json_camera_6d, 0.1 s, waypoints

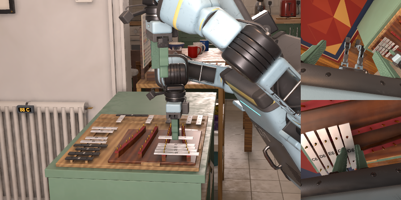R 85 117 1672, 3 97 25, 16 -26 95, 19. L 23 -81 1259, 3 97 25, -15 -24 96, 110. Base. Camera 600, -3 -97 -25
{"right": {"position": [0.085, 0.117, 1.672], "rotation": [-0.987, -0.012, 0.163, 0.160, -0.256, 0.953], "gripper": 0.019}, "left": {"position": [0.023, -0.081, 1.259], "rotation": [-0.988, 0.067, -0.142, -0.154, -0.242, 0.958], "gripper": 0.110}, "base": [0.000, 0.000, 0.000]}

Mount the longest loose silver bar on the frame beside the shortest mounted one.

{"right": {"position": [0.085, 0.123, 1.673], "rotation": [-0.988, -0.007, 0.152, 0.149, -0.251, 0.956], "gripper": 0.000}, "left": {"position": [0.023, -0.080, 1.259], "rotation": [-0.988, 0.065, -0.143, -0.154, -0.240, 0.958], "gripper": 0.110}, "base": [0.000, 0.000, 0.000]}
